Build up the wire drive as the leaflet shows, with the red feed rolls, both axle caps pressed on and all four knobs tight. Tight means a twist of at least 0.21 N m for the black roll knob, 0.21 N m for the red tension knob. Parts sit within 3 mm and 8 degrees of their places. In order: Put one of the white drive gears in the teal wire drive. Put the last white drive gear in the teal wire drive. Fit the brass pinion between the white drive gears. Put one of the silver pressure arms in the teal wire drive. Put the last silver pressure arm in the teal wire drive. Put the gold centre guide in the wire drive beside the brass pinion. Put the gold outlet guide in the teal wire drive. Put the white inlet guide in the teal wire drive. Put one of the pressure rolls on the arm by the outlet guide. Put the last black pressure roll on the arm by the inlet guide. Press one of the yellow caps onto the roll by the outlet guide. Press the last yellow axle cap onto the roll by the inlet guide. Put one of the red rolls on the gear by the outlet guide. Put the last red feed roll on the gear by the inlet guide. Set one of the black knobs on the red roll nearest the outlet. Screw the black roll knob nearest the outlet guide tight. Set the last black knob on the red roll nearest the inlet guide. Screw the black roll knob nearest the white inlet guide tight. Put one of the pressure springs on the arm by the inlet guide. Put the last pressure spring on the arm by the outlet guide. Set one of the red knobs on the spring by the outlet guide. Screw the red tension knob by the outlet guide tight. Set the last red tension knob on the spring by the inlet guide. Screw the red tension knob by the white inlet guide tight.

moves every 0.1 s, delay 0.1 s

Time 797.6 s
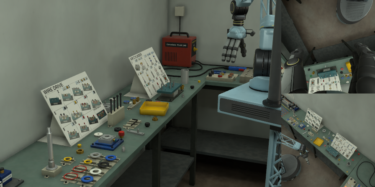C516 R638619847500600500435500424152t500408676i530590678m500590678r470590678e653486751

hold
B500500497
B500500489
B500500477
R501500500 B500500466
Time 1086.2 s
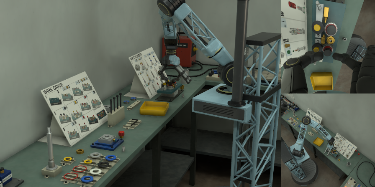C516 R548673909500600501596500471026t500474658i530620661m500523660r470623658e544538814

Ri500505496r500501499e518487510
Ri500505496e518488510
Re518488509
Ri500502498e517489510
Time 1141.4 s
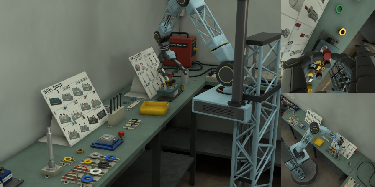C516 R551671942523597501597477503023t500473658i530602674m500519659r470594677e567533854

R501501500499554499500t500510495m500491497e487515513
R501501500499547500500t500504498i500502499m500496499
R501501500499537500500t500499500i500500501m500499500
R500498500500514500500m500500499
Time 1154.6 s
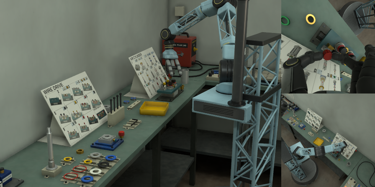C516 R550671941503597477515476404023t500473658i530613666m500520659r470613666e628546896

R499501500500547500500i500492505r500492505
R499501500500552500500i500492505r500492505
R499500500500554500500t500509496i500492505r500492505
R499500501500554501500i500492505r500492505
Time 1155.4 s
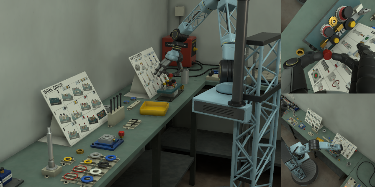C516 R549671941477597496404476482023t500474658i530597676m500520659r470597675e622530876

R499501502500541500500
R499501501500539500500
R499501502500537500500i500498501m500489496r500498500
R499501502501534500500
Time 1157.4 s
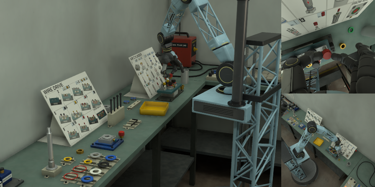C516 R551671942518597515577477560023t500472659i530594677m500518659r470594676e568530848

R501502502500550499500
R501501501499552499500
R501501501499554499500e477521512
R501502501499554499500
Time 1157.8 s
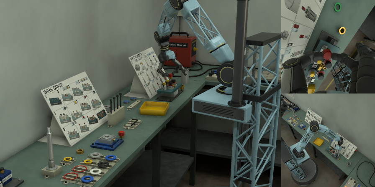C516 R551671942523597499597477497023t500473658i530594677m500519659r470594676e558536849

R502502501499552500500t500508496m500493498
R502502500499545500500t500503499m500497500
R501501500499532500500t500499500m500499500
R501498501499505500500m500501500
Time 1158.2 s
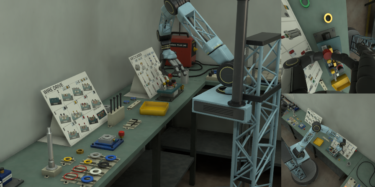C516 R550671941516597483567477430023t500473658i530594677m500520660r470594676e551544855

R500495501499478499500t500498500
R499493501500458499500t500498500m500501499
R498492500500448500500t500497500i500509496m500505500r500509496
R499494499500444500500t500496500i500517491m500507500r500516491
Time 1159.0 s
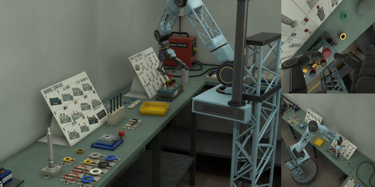C516 R550668942521597510587477543034t500469658i530617663m500527660r470617663e563533848

R500499499500454500500i500506495r500505496
R501500499500457500500r500502498
R501500499501461500500
R501500499500463500500
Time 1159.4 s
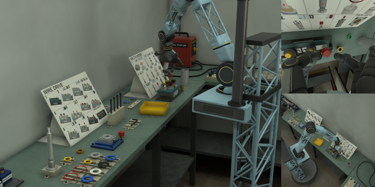C516 R550668942509597523533476591033t500470658i530624657m500527660r470624657e578524847

R501500500500465501500
R501500501500468501500
R501499500500470501500
R501500500499470500500
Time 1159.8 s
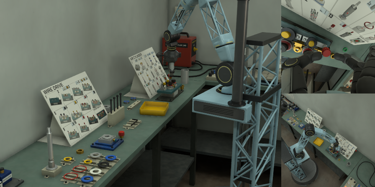C516 R550668942498597524489476596033t500470658i530624657m500527660r470624657e587522849

R502500500499471500500
R501500500500471501500
R500500500500471501500
R501500501499471501500
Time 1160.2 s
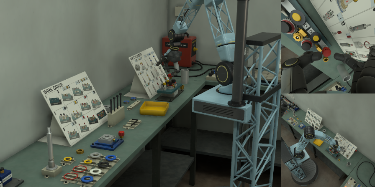C516 R550668942488597521448476582033t500470658i530624657m500527660r470624657e597521853

R501501501499471500500
R501501500499470500500e526504518
R500500500499469501500
R501500501499467501500
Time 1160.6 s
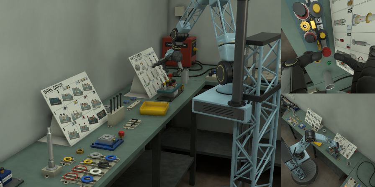C516 R550668942479597512414476545033t500470658i530624657m500527660r470624657e610522862

R501500501499464500500
R500500501499461500500
R500502501499459501500
R499506500499457501500
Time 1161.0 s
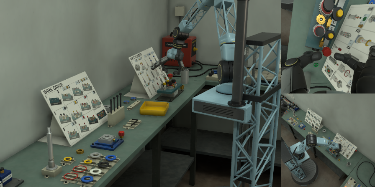C516 R550668942477597500403477497033t500470658i530624657m500527660r470624657e617525869

R498508500499456500500t500502500m500498500
R498508500500460500500t500505500m500495500
R499507499500469500500
R500504499499483500500t500504500m500495500
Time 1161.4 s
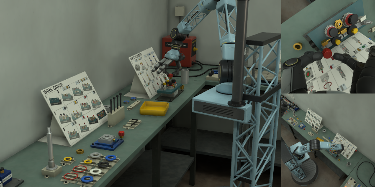C516 R549671942481597486423476441028t500473658i530624657m500524660r470624657e623533880

Rt500498500m500495500
R499501499500500500500t500500499m500497499
Rt500503498i500495504m500493496r500495504
Rt500507497i500493506m500489494r500493506
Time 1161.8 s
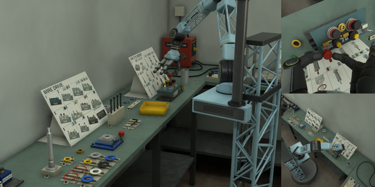C516 R549671941482597484429476434025t500473657i530624658m500521660r470624658e624535883

Rt500508496i500492506m500488494r500492506
R500500500500504500500t500510496i500492506m500486493r500492506
R500501500500516500500t500513494i500492506m500482491r500492506
R499501500500529500500i500492505m500481490r500492505
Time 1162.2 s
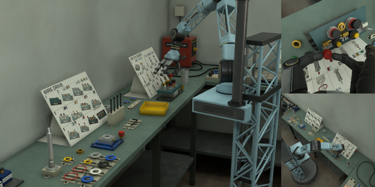C516 R549671942481597486422476442023t500474657i530614665m500520659r470614665e623534882

R499500500500538500500t500515493i500492505m500479489r500492505
R499500500500544500500i500492505r500492505
R499500500500545500500i500492505m500479490r500492505
R499501501500543501500i500492505r500492504
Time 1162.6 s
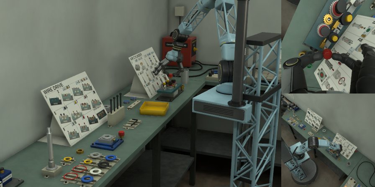C516 R549671942477597500403477499023t500474658i530604671m500520659r470604671e617527872

R499501501500541501500i500491504r500491504
R499501501500536500500
R498501502500532500500
R498501502500531500500
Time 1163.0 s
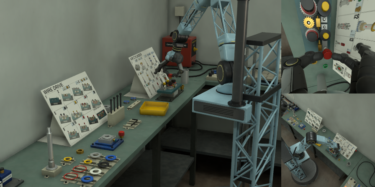C516 R549671942480597512417476551023t500473658i530595676m500520659r470596675e607524863

R499501502500531500500
R499501502501530500500
R499501502501528500500
R499501503500528501500
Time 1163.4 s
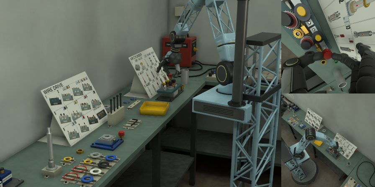C516 R550671942487597519444477579023t500473658i530595676m500520660r470596675e600522858

R499501503500529501500
R499501503501529500500
R499501503501529499500
R500501503501529500500
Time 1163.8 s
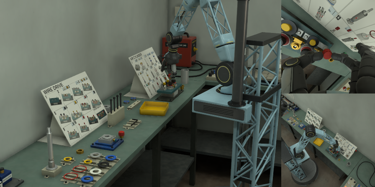C516 R550671942497597523488477597023t500473658i530595676m500519660r470596675e587523852

R500501503501532500500
R500501503501536500500
R500501503501538500500
R501501503501541500500
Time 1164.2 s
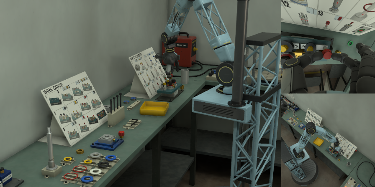C516 R550671942509597521538477589023t500473658i530595676m500519660r470596675e575526847

R501501503501543499500
R500501503501545499500
R501501503501548499500
R502501503500550499500
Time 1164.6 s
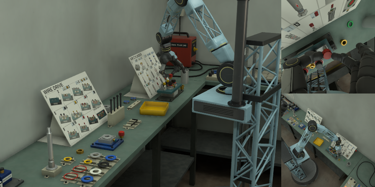C516 R551671942520597512582477553023t500473658i530595676m500519660r470596675e564531846

R501501503500553499500
R501501502501555499500e476522511
R502501502501556499500
R502501502500554500500t500512494m500486493r500499501
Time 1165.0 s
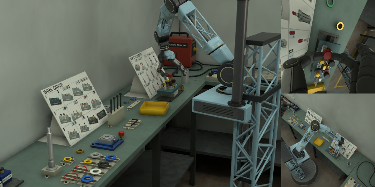C516 R550671941523597494594477477022t500474658i530595676m500519660r470596675e552541849

R501502501500545500500t500503499m500496499r500499500
R501501500500532499500t500499500m500500501r500500499
R500498500499508499500m500501500r500501500
R499495501499485499500t500498500r500501500
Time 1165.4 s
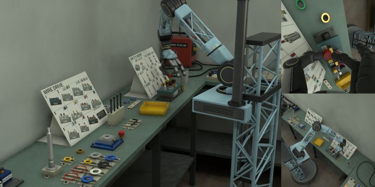C516 R550671941517597483568476431024t500472658i530595676m500520660r470595675e547547853

R499492501500471500500m500501500
R499493500501464501500t500496500i500507497m500505500r500506497
R500498500502461507500t500496500i500518490m500507500r500517491
R502504499503462513500t500505500i500528482m500497500r500528482
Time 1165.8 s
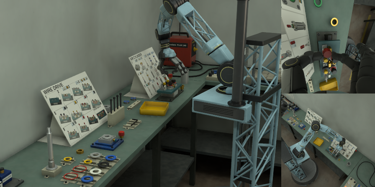C516 R550669942518598494594481474031t500470658i530602673m500524660r470602672e553540850

R504506500503468515500t500508500m500495500
R502506500502477514500m500495500
R500504500501488509500t500501500i500505496m500495500
Rt500502499i500501499m500495498r500501499
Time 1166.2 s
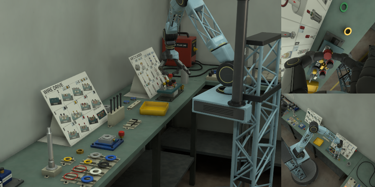C516 R550671942501600500600499509022t500475658i530624657m500520660r470624658e567531852

Rt500502498i500497503r500497503
Ri500494505r500495504
Ri500494505r500495504
Ri500497502r500497502
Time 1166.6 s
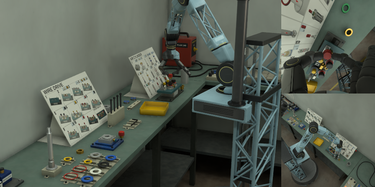C516 R550671942500600501600500509022t500474658i530619661m500519660r470620661e568531852

R500502499499503500500i500497502r500497502
R500502499499514500500
R500502499500526500500
R500502499500538500500
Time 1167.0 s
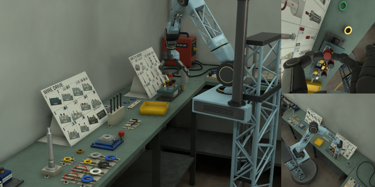C516 R550671942500600500600500496022t500474657i530617663m500520660r470617663e567532851

R500502499500544500500
R499502499499539500500
R498502498499530500500
R498502499500517500500r500499501
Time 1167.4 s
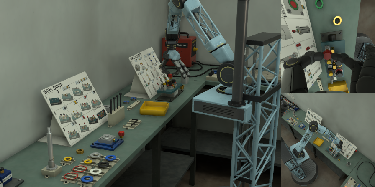C516 R551671942500600500579500439022t500475657i530617663m500520659r470617663e559535848

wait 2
Ri500499501m500494498r500499501
Rt500503499i500498502m500493497r500498501
Ri500497502m500492497r500497502
Rt500504499i500496502m500491497r500497502
Ri500497502m500490496r500498502
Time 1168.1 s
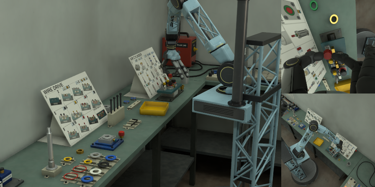C516 R550671942500600500577500436022t500475657i530613666m500520660r470614666e559535847

R499502500500503500500t500505499i500498502r500497502
R499502500500511500500t500505498i500498502m500489495r500497502
R499502499500516500500
R499502499500512500500t500506498i500497502m500487494r500498502
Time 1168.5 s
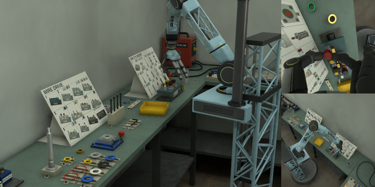C516 R550671942500600500568500427022t500475657i530611668m500520660r470610668e557536847

R499502500
Rt500507497i500497502m500486493r500496502
Rt500508497i500497502m500485493r500499501
Rm500484492r500499500
Ri500497501m500483492r500497501
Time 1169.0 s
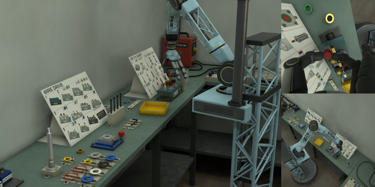C516 R550671942500600500565500424022t500475657i530608670m500520660r470608670e557536846

Rt500509496i500498501m500483491r500498501
Ri500497502m500482491r500496502
Rt500507497i500498501m500487494r500498501
Rt500502499i500499500m500496498r500499500
Rt500499500i500501499m500500501r500502499
Rm500501500r500502499
Rt500498500m500501500
Rt500498500m500502500
Rt500497500m500503500
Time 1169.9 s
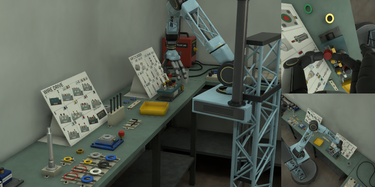C516 R550671942500600500565500424024t500474657i530605671m500521659r470606671e557536846

Rt500498500m500503501
R500499500t500499500
R500493500
R499487496500499500500t500499500i500506497m500502500r500505497
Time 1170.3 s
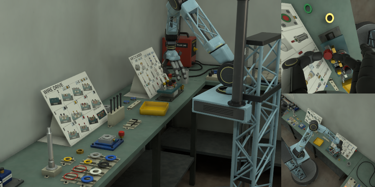C516 R550671942500600500565500424029t500472657i530605671m500524660r470606671e556536846

R498484483499496500500t500496501i500512492m500505500r500512492
R497484469499491500500i500514490r500514490
R497489456500482500500i500512491r500512491
R498495446500475500500i500508493r500508493
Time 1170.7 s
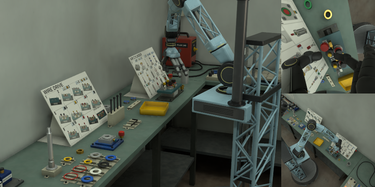C516 R549665935500600500570500428035t500470658i530615665m500528660r470615664e561531840

R498499441500474499500i500505496r500505496
R498500439500475499500r500503497
R495500438499476500500i500504496
R493500438499476500500i500502498r500501499
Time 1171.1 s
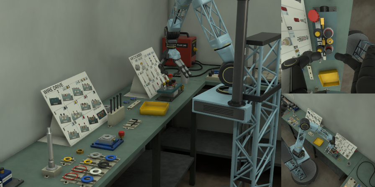C516 R548664906500600501593500464038t500468658i530623659m500529660r470624658e580517822

R489500439499476499500
R485500440499476499500i500503497
R483500441499476500500
R481500441499476500500
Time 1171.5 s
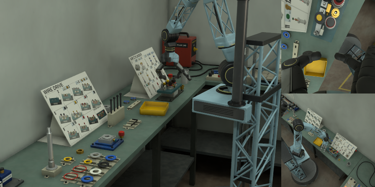C516 R543664879500600501600500501038t500468658i530622659m500529660r470625657e594512813

R479499441499476500500
R478500442499477500500
R479500442499477500500
R478500443499476500500
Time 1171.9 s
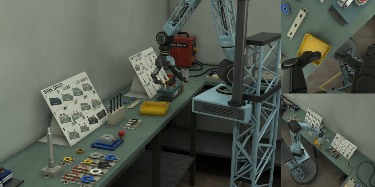C516 R535664857500600501595499532038t500468658i530622659m500529660r470625657e600511810

R478500442499476500500
R478500442499476500500
R479500442499477500500
R478500442498477500500
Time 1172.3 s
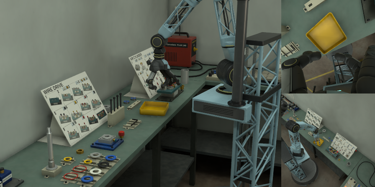C516 R526664831501600501576499565038t500468658i530622659m500529660r470625657e601510805

R477500442498476500500
R478500442499476500500
R478500442499476501500
R478500442498476500500
